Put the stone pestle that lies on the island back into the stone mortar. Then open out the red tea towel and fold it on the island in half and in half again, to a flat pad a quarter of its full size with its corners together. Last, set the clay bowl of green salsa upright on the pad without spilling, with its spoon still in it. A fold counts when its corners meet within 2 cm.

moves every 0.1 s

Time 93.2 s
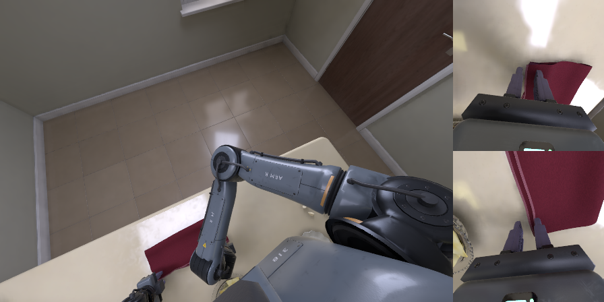C568 R497706218499600503460497592026e504611285 L432707189498600505460494591026e393586142

R502481495497500499500 L501481495494500498500
R498475503499500500516 L498475502497500499514
R495473509e494481511 L496473508
R495475512500500499524e493477511 L495476512500500500507
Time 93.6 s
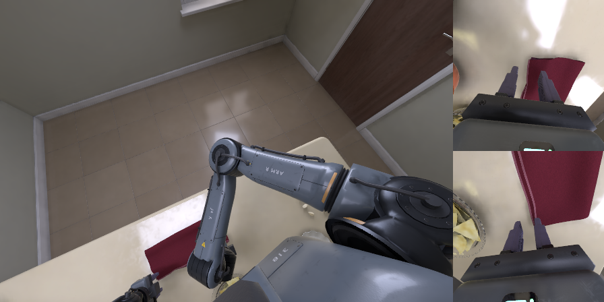C568 R497698218499600500460500592026e502606288 L432698189500600500460500592043e393582141

R496481511e493478509 L496481511
R497489507500500500500e495484505 L498488507
R499495502e497492502
hold
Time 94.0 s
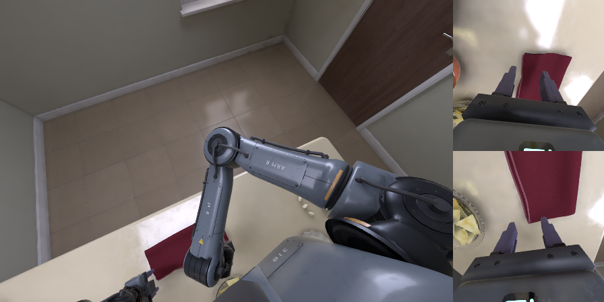C568 R495690222500600500460500592050e500599291 L430690193500600500460500591050e392581141

hold
L500500500
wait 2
R504499510 L508500492497501499500
R509497521500500500506 L517499482493502497494
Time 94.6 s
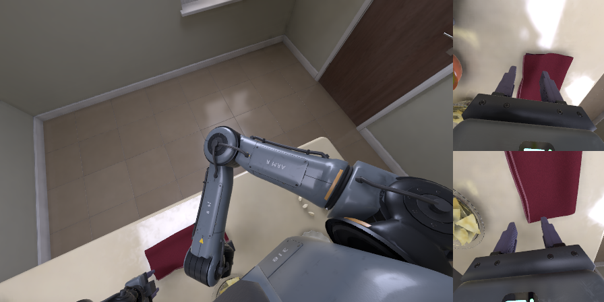C568 R496690223500600500460500592050e501598293 L431690191501600498460502592050e392581142

R514496533 L526499473490502496500
R517495540500500500510e517474535 L531498465487502495490
R519494544e521470537 L535498462486503494500
R519493545500500500508e530476539 L535498462486503495497
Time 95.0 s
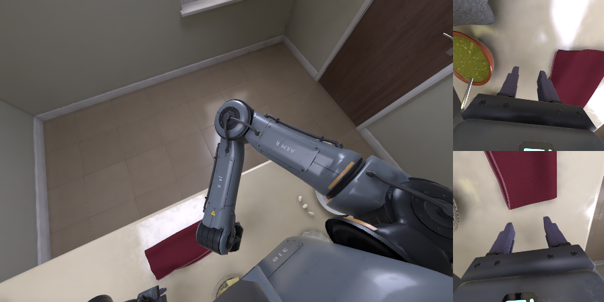C568 R503688240499600500460500592060e509590307 L444690177508598480465521591040e391586146

R520493544 L534498462485503495500e497523526
R519493545500500499504 L532497465486503495500e498522526
R519494544 L522498475490502496500
R518495542500500500500 L513499485494501498500
